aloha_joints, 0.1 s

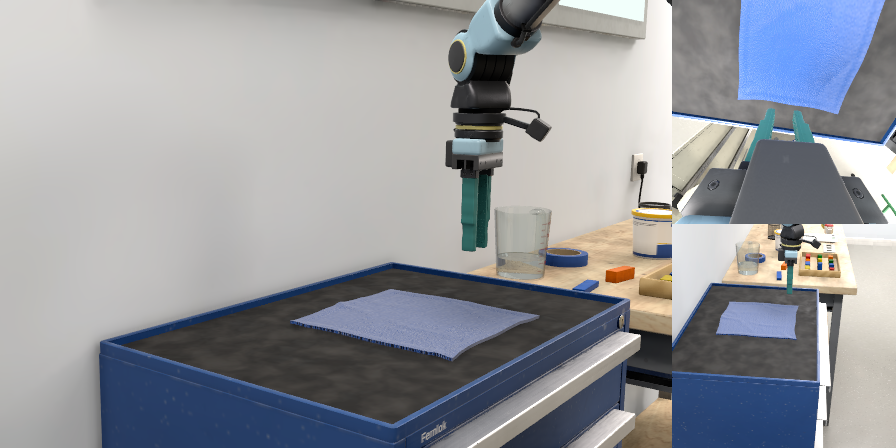R joints 51 18 -21 104 8 59 -35, 340 -576 1095, 0 1 -100, -65 -76 -1, 26. Torso joints 699. Camera 678 539 1297, -13 -98 -16, -99 13 1
[0.885, 0.318, -0.375, 1.822, 0.138, 1.031, -0.604, 0.33, 0.699]

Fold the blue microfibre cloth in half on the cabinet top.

[0.948, 0.373, -0.390, 1.762, 0.167, 1.034, -0.636, 0.29, 0.699]
